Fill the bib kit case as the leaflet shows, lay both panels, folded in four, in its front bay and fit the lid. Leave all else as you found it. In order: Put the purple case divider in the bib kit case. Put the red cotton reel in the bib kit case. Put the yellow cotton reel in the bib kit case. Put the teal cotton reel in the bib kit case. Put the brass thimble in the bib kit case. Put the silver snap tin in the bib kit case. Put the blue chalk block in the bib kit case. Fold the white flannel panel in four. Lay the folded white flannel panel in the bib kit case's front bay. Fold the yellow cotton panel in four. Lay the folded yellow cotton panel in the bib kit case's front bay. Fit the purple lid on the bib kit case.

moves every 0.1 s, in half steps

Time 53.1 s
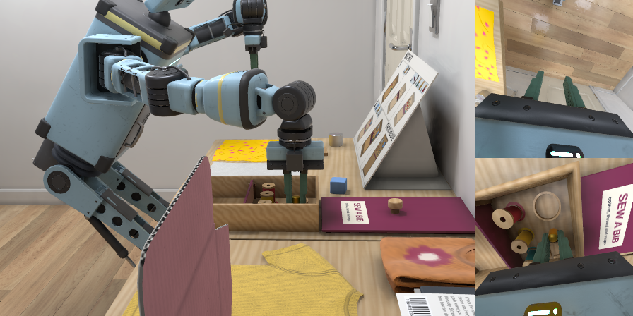C517 R524607520500600501599500486017e458551560 L510570724501600500509500600040e500531798

R500512500
R500512500
R500510500
R500506500
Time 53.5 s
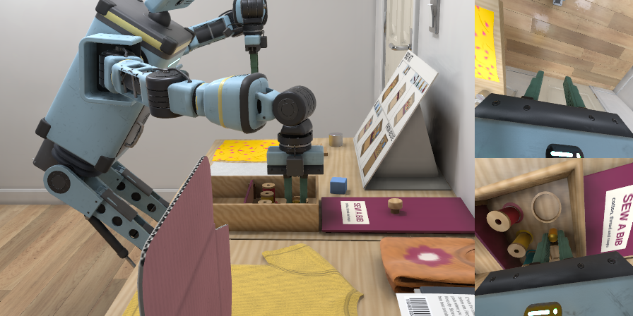C517 R524609520500600501599500486017e458553561 L510570724501600500509500600040e500531798

hold
hold
R500500500500500500514
R500500500500502500509
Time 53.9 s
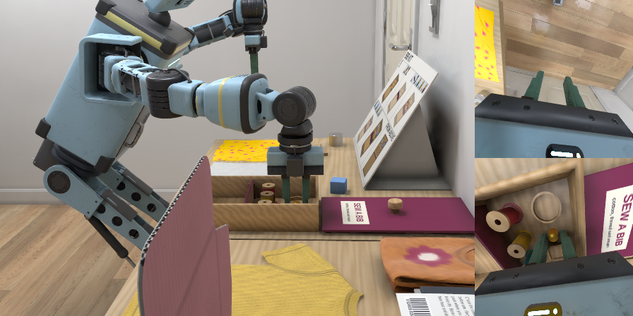C517 R524609520500600501599500486030e459553561 L510570724501600500509500600040e500531798

hold
R500500500500500500500
R500498500
R500482500
R500462500
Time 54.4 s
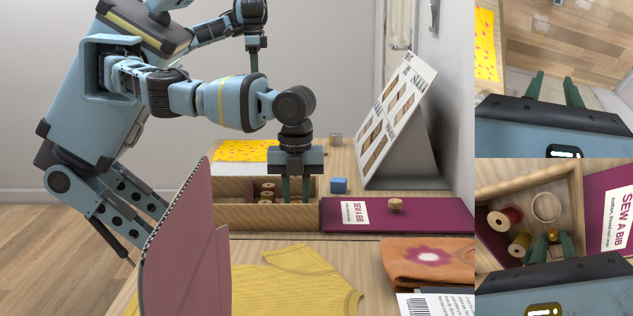C517 R524608520500600501599500486026e458552561 L510570724501600500509500600040e500531798

R500440500
R503426503500500500537
R511430523
R517442548
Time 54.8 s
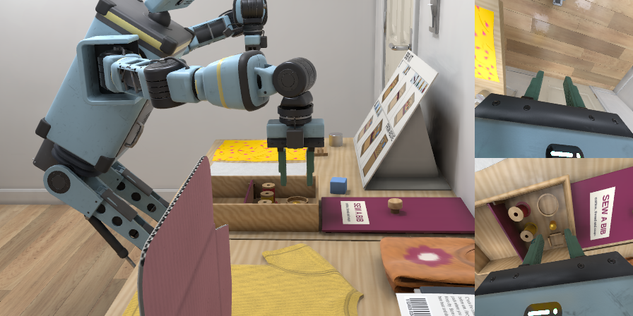C517 R525594522500600501599500486048e459546561 L510570724501600500509500600040e500531798

R525466573
R529488591e493494495
R531500598
R532502596
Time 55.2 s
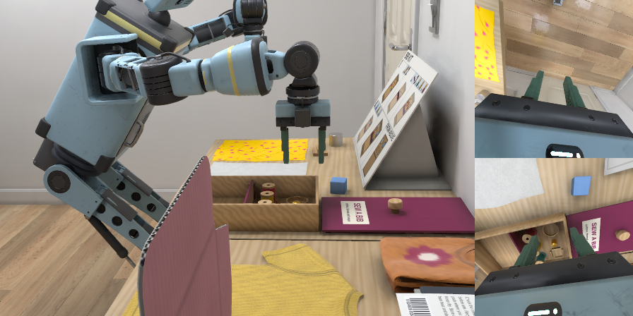C517 R531589540500600500599500486063e457545560 L510570724501600500509500600040e500531798

R532504601
R531504604
R531504604
R532504601
